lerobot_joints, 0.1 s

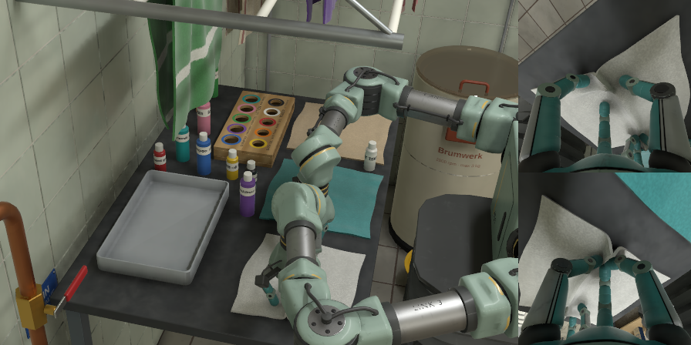R joints 91 20 -92 104 -124 106 51, 457 -37 14, 0 0 -100, -100 0 0, 1, tips 0 -12 143, 5 5 142, -5 4 141. L joints 83 32 -81 110 -135 121 35, 459 126 17, 0 1 -100, 100 0 0, 50, tips 0 33 146, 29 -17 146, -28 -16 146. Torso joints 173. Base. Camera 314 1123 1027, 18 -80 -57, -97 -23 3
{"right_j1.pos": 90.9, "right_j2.pos": 19.6, "right_j3.pos": -92.3, "right_j4.pos": 103.7, "right_j5.pos": -123.6, "right_j6.pos": 106.2, "right_j7.pos": 50.7, "right_grip.pos": 1, "right_thumb_x.pos": 0.0, "right_thumb_y.pos": -11.7, "right_thumb_z.pos": 143.1, "right_index_x.pos": 4.9, "right_index_y.pos": 5.3, "right_index_z.pos": 141.6, "right_middle_x.pos": -5.3, "right_middle_y.pos": 3.8, "right_middle_z.pos": 141.1, "left_j1.pos": 82.7, "left_j2.pos": 32.2, "left_j3.pos": -80.6, "left_j4.pos": 109.7, "left_j5.pos": -135.3, "left_j6.pos": 120.5, "left_j7.pos": 35.2, "left_grip.pos": 35, "left_thumb_x.pos": 0.0, "left_thumb_y.pos": 32.9, "left_thumb_z.pos": 146.4, "left_index_x.pos": 28.6, "left_index_y.pos": -16.6, "left_index_z.pos": 146.4, "left_middle_x.pos": -28.0, "left_middle_y.pos": -16.3, "left_middle_z.pos": 146.3, "t1.pos": 173.2, "forward.pos": 0.0, "left.pos": 0.0, "turn_left.pos": 0.0}

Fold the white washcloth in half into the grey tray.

{"right_j1.pos": 90.8, "right_j2.pos": 19.6, "right_j3.pos": -92.3, "right_j4.pos": 103.5, "right_j5.pos": -123.5, "right_j6.pos": 106.2, "right_j7.pos": 50.5, "right_grip.pos": 13, "right_thumb_x.pos": 0.0, "right_thumb_y.pos": 10.2, "right_thumb_z.pos": 129.2, "right_index_x.pos": -19.2, "right_index_y.pos": -10.7, "right_index_z.pos": 119.5, "right_middle_x.pos": 18.4, "right_middle_y.pos": -10.3, "right_middle_z.pos": 120.2, "left_j1.pos": 82.4, "left_j2.pos": 32.4, "left_j3.pos": -80.8, "left_j4.pos": 109.7, "left_j5.pos": -135.4, "left_j6.pos": 120.2, "left_j7.pos": 35.2, "left_grip.pos": 16, "left_thumb_x.pos": 0.0, "left_thumb_y.pos": 19.8, "left_thumb_z.pos": 142.4, "left_index_x.pos": 12.1, "left_index_y.pos": -6.6, "left_index_z.pos": 140.5, "left_middle_x.pos": -12.0, "left_middle_y.pos": -6.8, "left_middle_z.pos": 140.3, "t1.pos": 172.9, "forward.pos": -0.1, "left.pos": -0.1, "turn_left.pos": 0.0}
